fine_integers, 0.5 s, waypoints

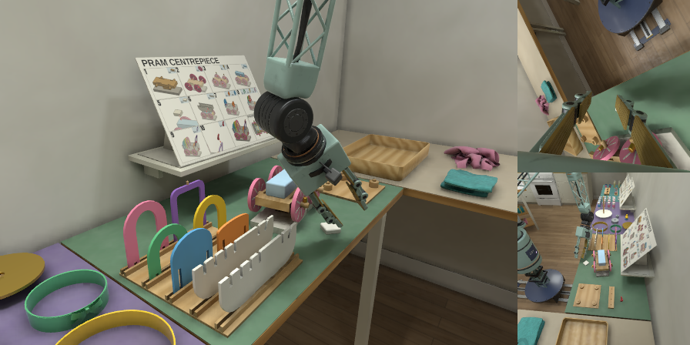R 597 -21 86, -17 -63 -76, 57 57 -60, 62. Base. Camera 302 731 462, 57 -75 -34, -80 -61 0
59669,-2129,8591,9627,27342,-10727,6215,0,0,0

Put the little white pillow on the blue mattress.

61079,-2735,8589,17736,23400,-7838,6215,-3,2,0
